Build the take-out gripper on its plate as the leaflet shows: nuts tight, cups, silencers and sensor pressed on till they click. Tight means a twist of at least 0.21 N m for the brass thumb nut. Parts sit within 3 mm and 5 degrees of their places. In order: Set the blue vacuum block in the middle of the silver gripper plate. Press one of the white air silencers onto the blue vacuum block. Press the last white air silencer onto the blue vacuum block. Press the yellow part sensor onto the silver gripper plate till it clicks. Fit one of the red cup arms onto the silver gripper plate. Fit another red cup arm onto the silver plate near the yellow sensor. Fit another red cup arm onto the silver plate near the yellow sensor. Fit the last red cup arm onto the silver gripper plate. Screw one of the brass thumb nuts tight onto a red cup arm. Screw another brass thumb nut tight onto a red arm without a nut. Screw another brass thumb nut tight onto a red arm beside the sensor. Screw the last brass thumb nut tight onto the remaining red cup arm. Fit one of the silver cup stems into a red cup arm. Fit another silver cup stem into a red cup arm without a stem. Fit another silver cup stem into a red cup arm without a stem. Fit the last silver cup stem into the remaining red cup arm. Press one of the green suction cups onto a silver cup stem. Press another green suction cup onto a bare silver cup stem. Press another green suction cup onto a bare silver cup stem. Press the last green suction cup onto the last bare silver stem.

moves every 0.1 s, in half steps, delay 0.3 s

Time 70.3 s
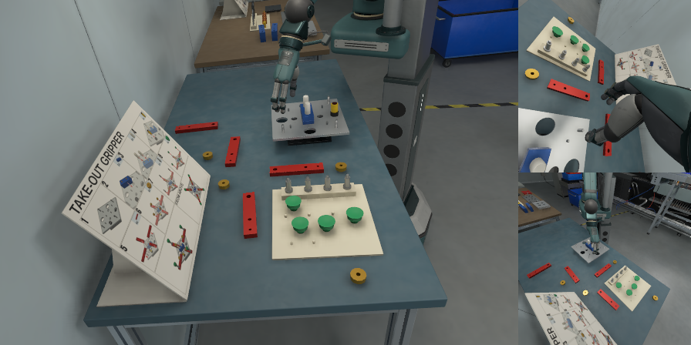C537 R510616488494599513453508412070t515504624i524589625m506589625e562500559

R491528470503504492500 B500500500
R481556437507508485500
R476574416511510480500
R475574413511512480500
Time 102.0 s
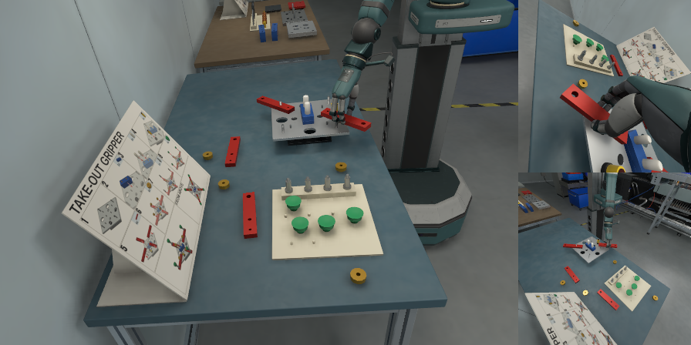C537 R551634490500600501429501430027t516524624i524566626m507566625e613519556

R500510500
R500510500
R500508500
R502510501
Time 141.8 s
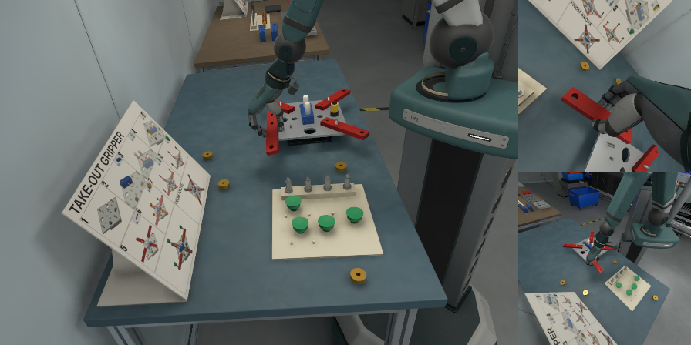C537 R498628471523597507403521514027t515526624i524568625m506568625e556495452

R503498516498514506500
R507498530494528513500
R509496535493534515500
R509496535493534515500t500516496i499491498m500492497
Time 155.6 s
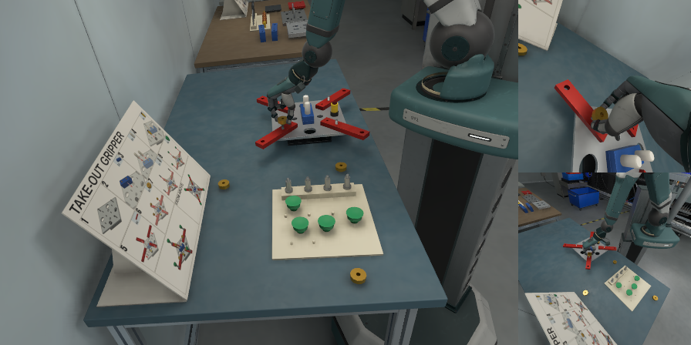C537 R505633495500600500416500555014t515525625i515564626m506544563e557498465

R500512500
R500512500
R500512500
R500510500
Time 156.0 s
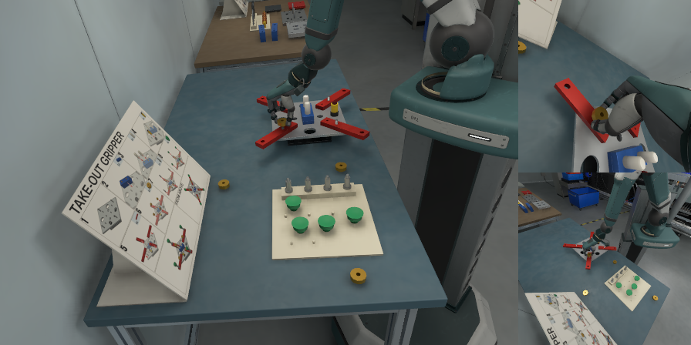C537 R505636495500600500416500555014t515525625i515564626m506544563e555499466

R501506498
R501500498
hold
hold
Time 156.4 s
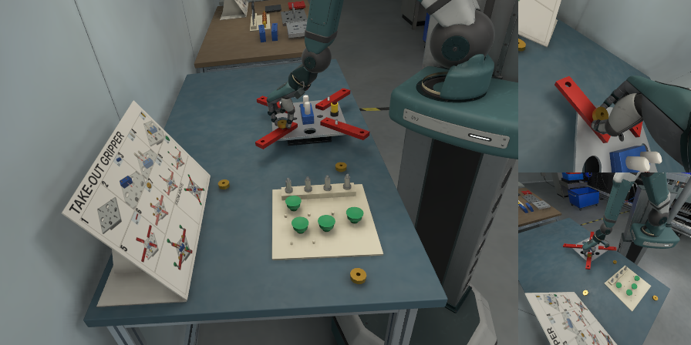C537 R505637495500600500416500555014t514525625i515564626m506544563e554501467

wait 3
R501500498t501507498i501492498
Rt500499500i500499500
Rt500498500i500502500
Rt500496500i500504500
R500498500t500493500i500509499m500500502
R500498500t501496500i501509499m500499507
Rt501499500i500505500m500498507
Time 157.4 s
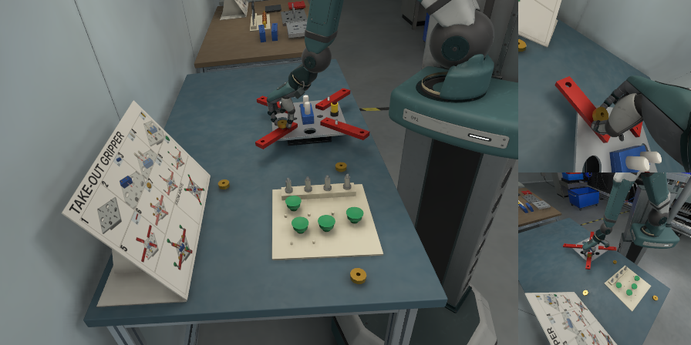C537 R505637495500600500416500555016t514523624i515566626m506544563e554501467

Ri500501500m500499507
Ri500499500m500501505
Rt500501500i500499500
R515502505500504500500m500501502
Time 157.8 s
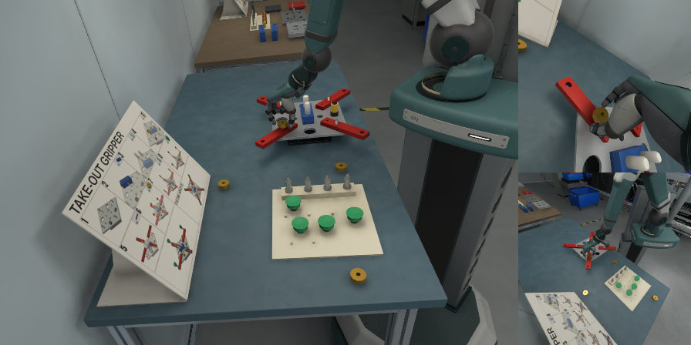C537 R505637495500600500416500555025t515519624i515575625m506543569e554501467

R544504513500510500500
R533504528500512500500m500500501
R479504542500506500500i500499500
R438502521500494500500
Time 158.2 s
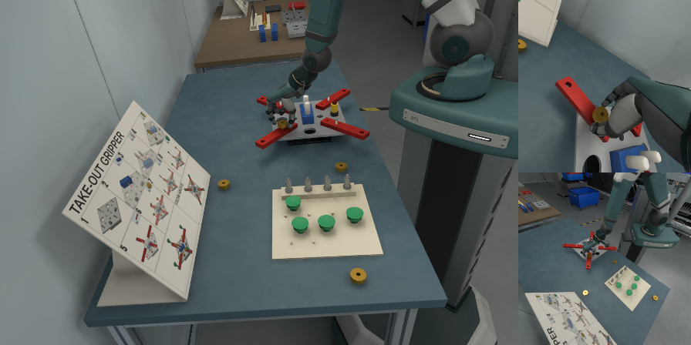C537 R506637495500600500417500556024t515520624i515574625m506543573e554500467

R429500465500482500500
R468498428500480500500
R525498422501488503500t514510501
R567500466499504502500t510512500
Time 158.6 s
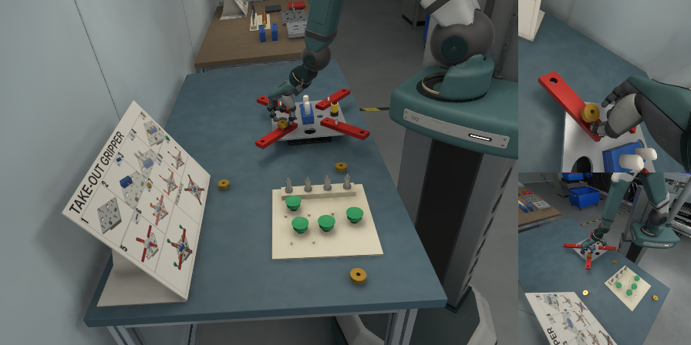C537 R504638501500600500419501558026t513518624i515574625m506543574e554502470

R576500532500518500500t502504500
R535500571498520499500t499500500
R479504580i497488499
R437500538500498500500i499489499
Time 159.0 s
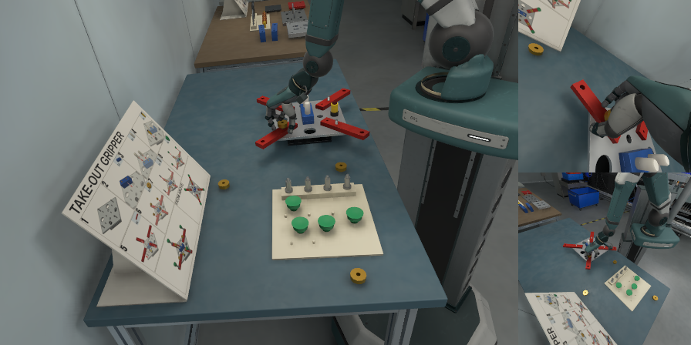C537 R507638489500600500415500552023t516520625i515574625m506543574e554500465

R427500471500484500500i500497500
R467498430502480501500i500501500
R525498426t512511500i500501500
R567500466500504500500t508511499i500501500
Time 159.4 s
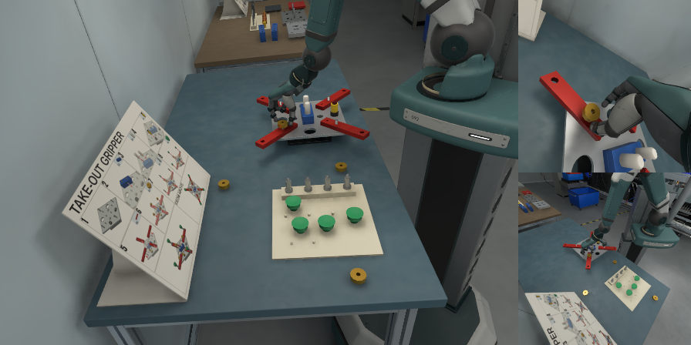C537 R504638500500600499419501558025t512518625i515573625m506543574e554502470

R576498530500518500500t502503500
R533500570500522500500t499500500
R479502580i498488499
R438500540500498500500i499488499
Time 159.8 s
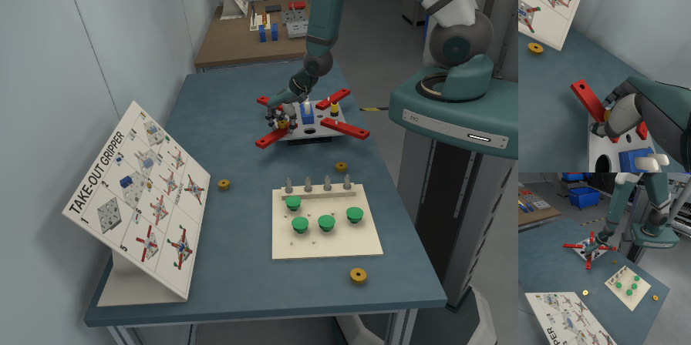C537 R507638489500600500414500552023t516521624i515573625m506543574e554500465

R425500472501482498500i499497500
R464500431500480500500i499500500
R526498424501488503500t512511501i500502500
R569500466499504502500t508512500
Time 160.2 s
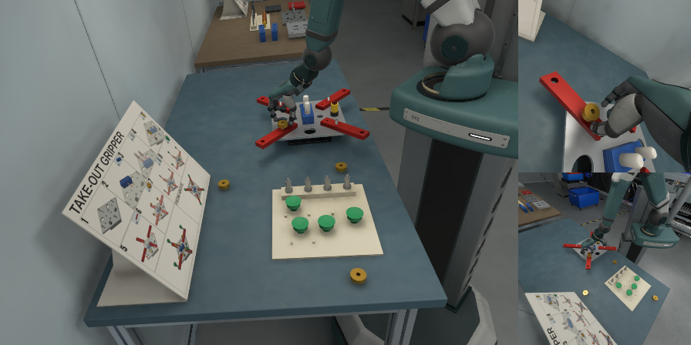C537 R505638500500600500419500558025t513518624i516573625m506543574e554502470

R576498530499518502500t502503500
R533500570498522499500
R479504581t499499500i498488499
R438500540500498500500t499499500i499488499
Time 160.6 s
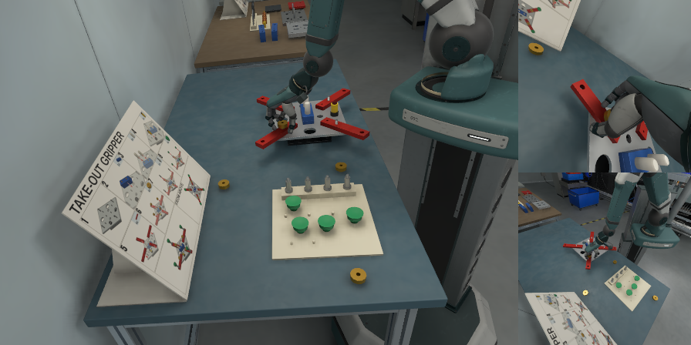C537 R507638489500600500414500552023t516521624i515573625m506543574e554500465

R427500471502482501500t499499500i499497500
R465498429502480501500i499500500
R523498426501488503500t512511500i500502500
R567500466500504500500t507511499
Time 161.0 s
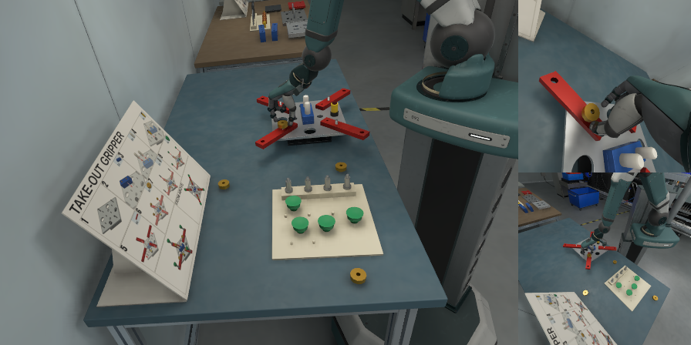C537 R505638500500600499419501558025t513518625i516573625m506543574e554502470

R576498530500518500500t501503500
R535500571498522499500t499500500
R479504580i498488499
R438500540500498500500i499488499
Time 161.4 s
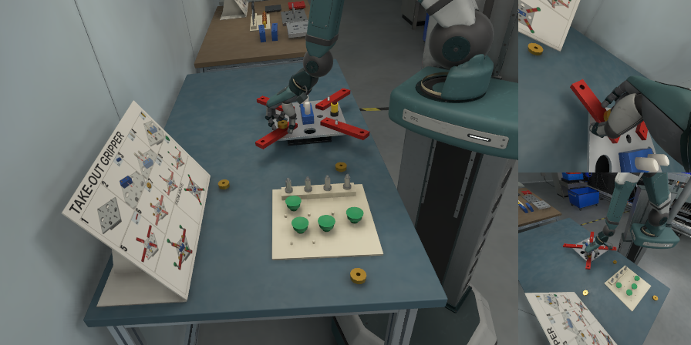C537 R507638489500600500414500552023t516521624i515573625m506543574e554500465

R425500472502482501500i499497500
R464498431502480501500i499500500
R526498424501488503500t512512501i500502500
R569500466500504500500t508512500
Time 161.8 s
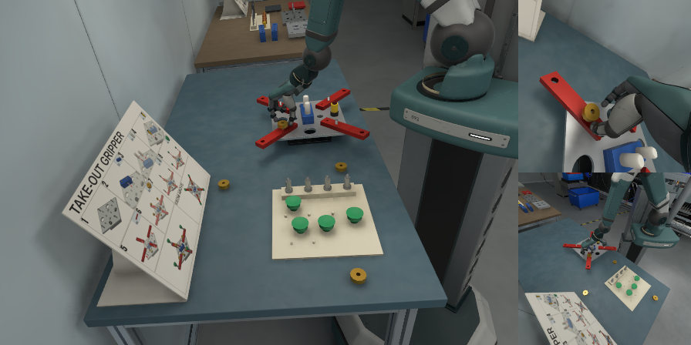C537 R505638500500600499419501558025t513518624i516572625m506543574e554502470

R576498530500518500500t502503500
R533500570498522499500t499500500
R479502580t498498500i496488499
R438500540500498500500i499488499
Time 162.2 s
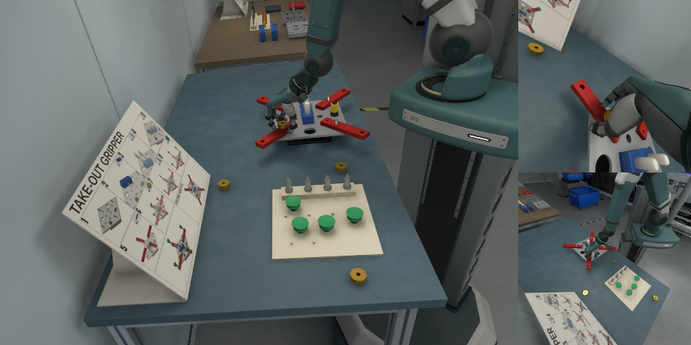C537 R507638489500600500414500552022t516521624i515573625m506543574e554500465

R427500471502482501500i500497500
R464500431502480501500i500500501
R523498426501488503500t512511500
R567500466500504500500t508512500i500501500
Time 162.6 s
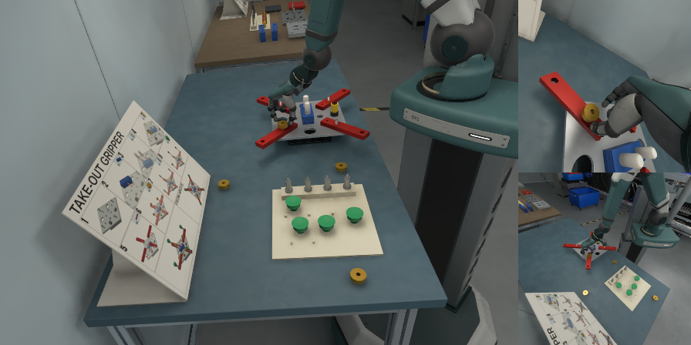C537 R505638500500600499419501558025t513518624i515573625m506543574e554502470

R576498530500518500500t502503500
R535500571498522499500t499500500
R479502580i498488499
R438500540500498500500i499489499
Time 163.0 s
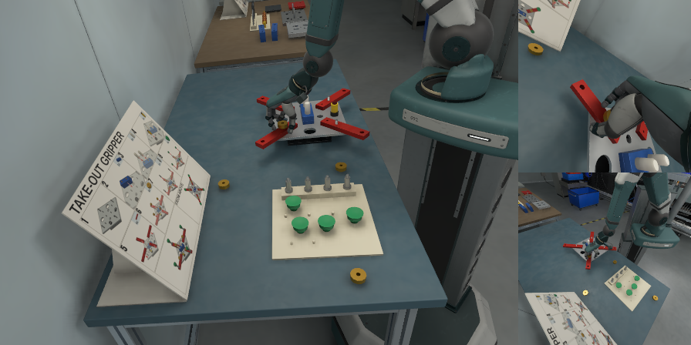C537 R507638489500600500414500552023t516521624i515573626m506543574e554500465

R426500470502482501500i499497500
R465500429502480501500i499500500
R525498426501488503500t512511501
R568500468500504500500t507511500i500501500
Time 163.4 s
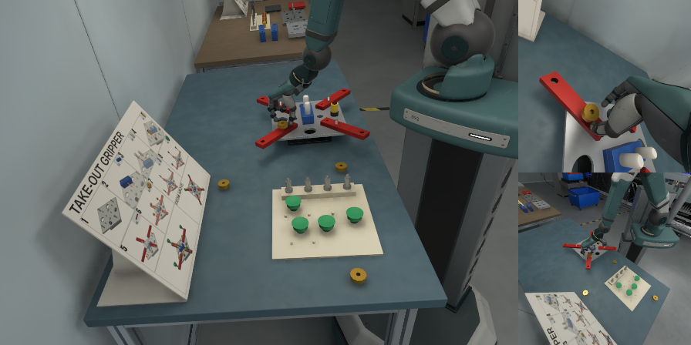C537 R505638500500600499419501558025t513518624i516573625m506543574e554502470

R576498530500518500500t501503500
R533500570498522499500t499500500
R479504580i498488499
R438500540500498500500i499489499
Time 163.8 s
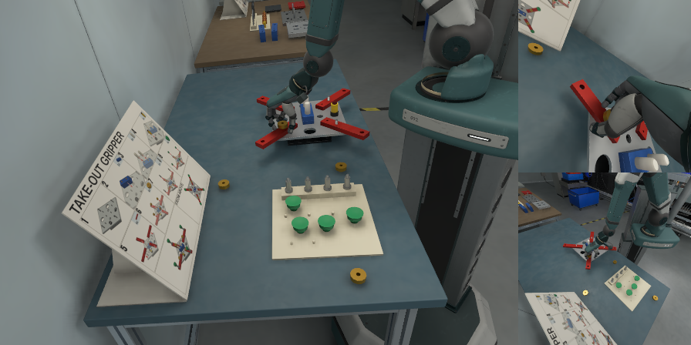C537 R507638489500600500414500552023t516521625i515573625m506543574e554500465

R426500470502482501500i500497500
R465498429502480501500i499500500
R526498424501488503500t513511500i500501500
R569500466500504500500t509512499i500501500
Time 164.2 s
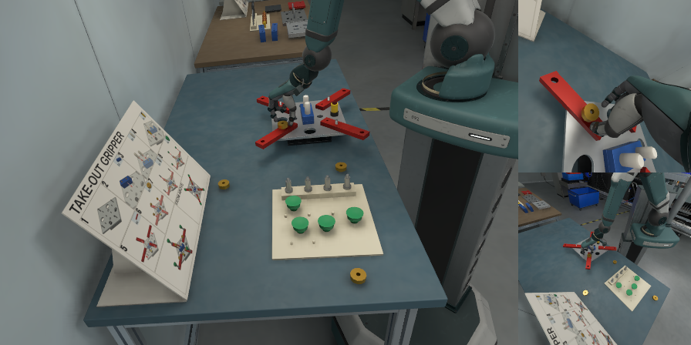C537 R505638500500600499419501558025t513518625i515573625m506543574e554502470

R576498532500518500500t502503500
R533500570498522499500t499500500
R479502580i498488499
R438500540500498500500i499489499
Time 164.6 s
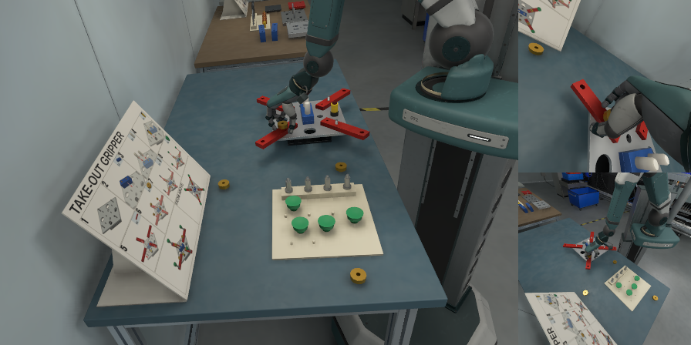C537 R507638489500600500414500552022t516521624i515573625m506543574e554500465

R425500472502482501500t499499500i499497500
R464500431502480501500i499500500
R526498424t512511501
R557500458t508512500
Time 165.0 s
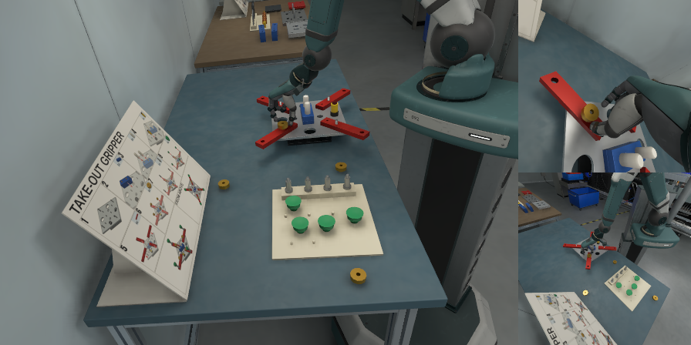C537 R505638500500600499419501558025t513518624i516573625m506543574e554502470

R546498507500508500500t502504500
R519500532498510499500t499500500
R506502525
R509502511500504500500
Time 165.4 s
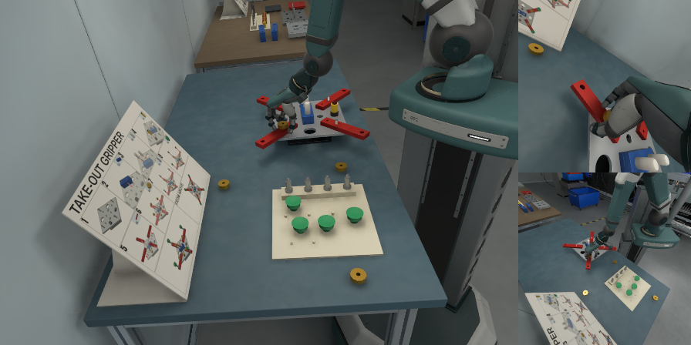C537 R506638488500600500414500551023t516520624i515573625m506543574e553500465

Ri499494499
Ri499492499
Ri500490499
R518500510499504497500i500489499
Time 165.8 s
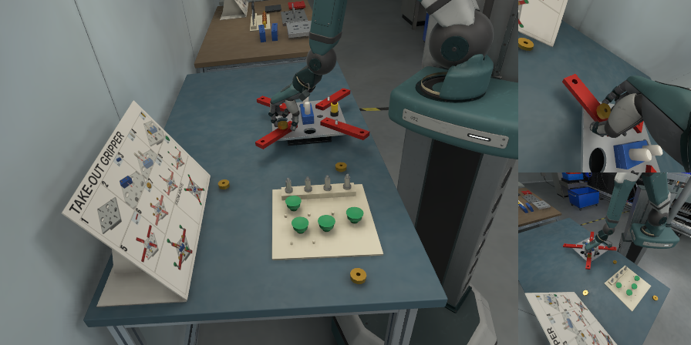C537 R508638492500600500416500555025t515521624i515579626m506543574e554500466

R533500526499510497500i500488499
R520502541498512499500i500486499
R475502549500506500500i501486498
R437500523500494500500i501494499
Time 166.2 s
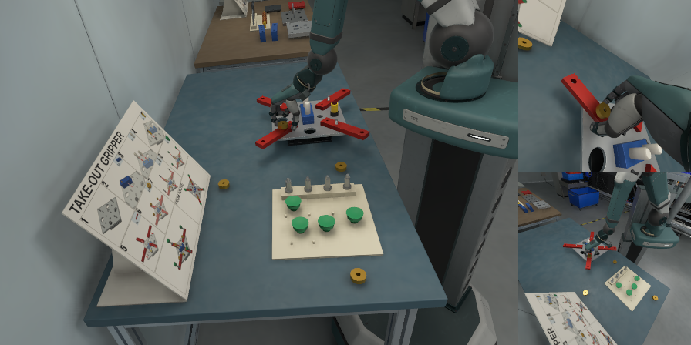C537 R508637493500600500417500556026t515521624i515580626m506543574e555500467

R429500467500482500500i500504500
R467498430500480500500i500507501
R523498426501488503500t511509500
R552500459500500500500t507509500
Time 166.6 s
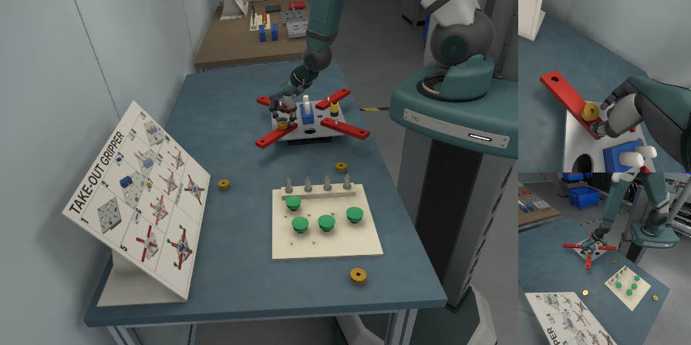C537 R505638500500600500419501558020t514519625i515566624m506543574e554502470

R544500509499508502500t502502500
R519500532500510500500
R507502523t499499500
hold
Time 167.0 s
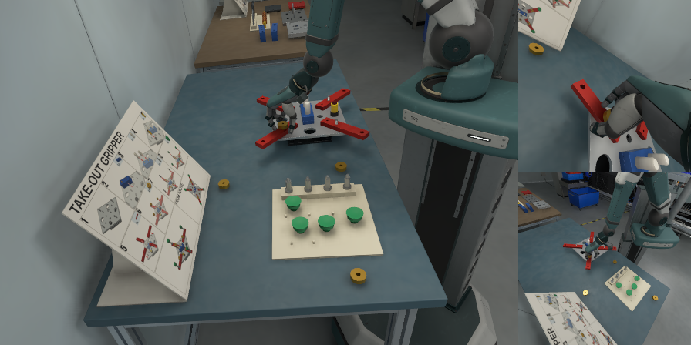C537 R506638488500600500414500551023t516520624i515573625m506543574e553500465

Ri498494500
Ri498492499
R506502502i499490499
Ri499489499
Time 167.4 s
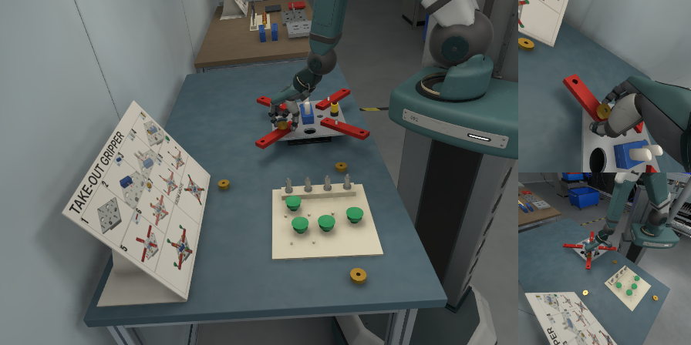C537 R508638492500600500416500554026t516521624i516579626m506543574e554500466

Ri500488499
R516502510498506499500i500487499
R534502524498512499500i501486498
R523502539499512497500i501485498
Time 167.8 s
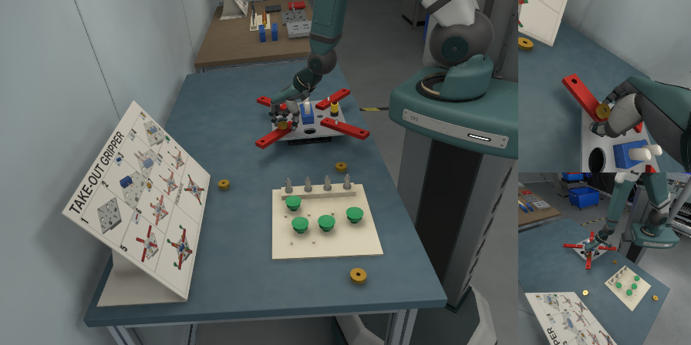C537 R508638492500600501416499554026t516520624i514579626m506543574e554500466

R477500549i502485498
R437500523500494500500i501493499
R427500467500482500500i500505501
R467500430502480501500t501501500i500508501
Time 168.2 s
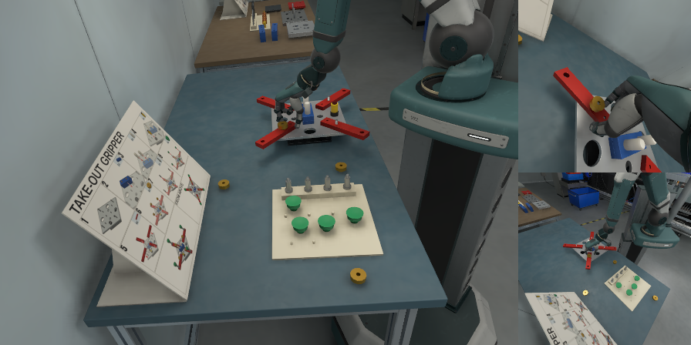C537 R511638497500600500419500559022t516520624i514571625m506543574e556500469

R523498426501488503500t511510500i500508501
R552500459500500500500
R543498510500508500500t501502500
R519500532500510500500
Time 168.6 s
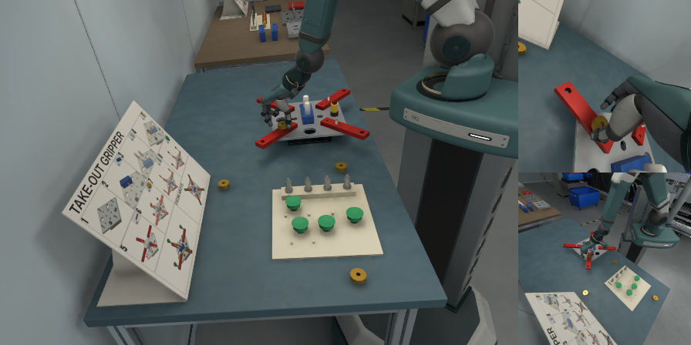C537 R501638493501600500414501552028t511513625i515569625m506543574e552502466

R507502523
Ri498496500
R509500510
Ri498494499
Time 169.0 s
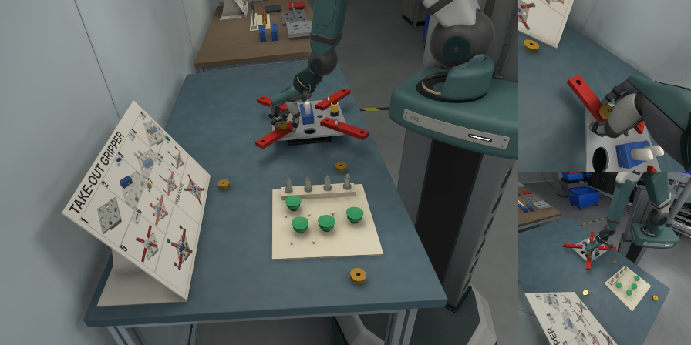C537 R508637491500600500415500553024t516521624i517577626m506543574e554500466

R517502518498508499500i497493499
R537502534498514499500
R526502549498514499500i496491499
R481502555i497487498
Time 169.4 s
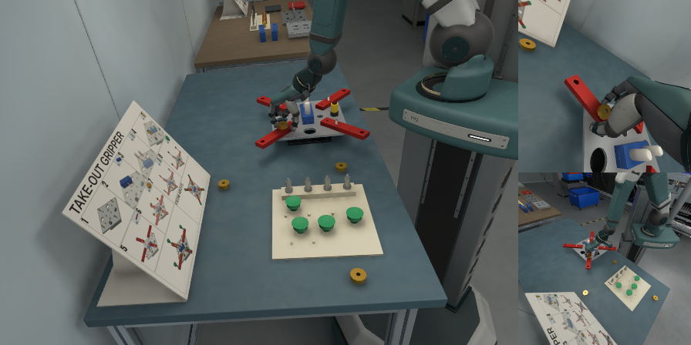C537 R508637491500600501416500554025t516520624i518577626m506543574e554500466

R438500526500496500500i499495499
R429500467501482498500i500502500
R466498431502480501500i501504501
R523498426501488503500t511509500
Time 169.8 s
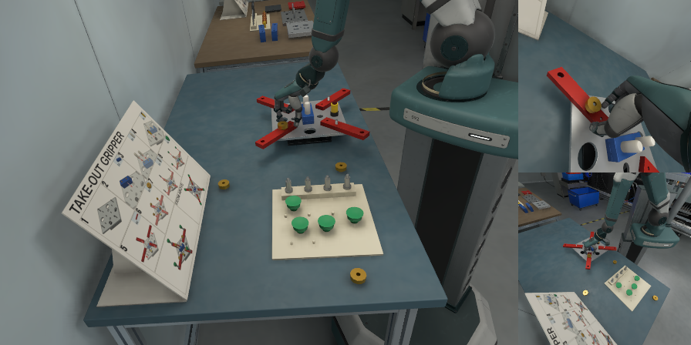C537 R509638500500600499420500560022t516520625i514570625m506543574e555501470

R553500457500500500500t508509499
R546500507500508500500t502503500
R523500531500510500500t499500500
R509502524
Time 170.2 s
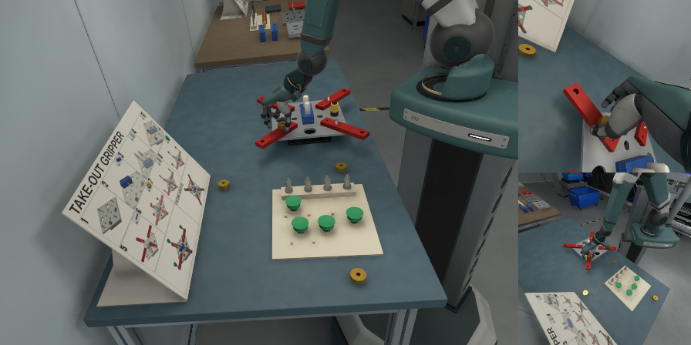C537 R503638490500600500414500551025t514518625i515573626m506543574e552501465

Ri496501499
R511500518500504500500i495502499
Ri494502499
R509500522500506500500
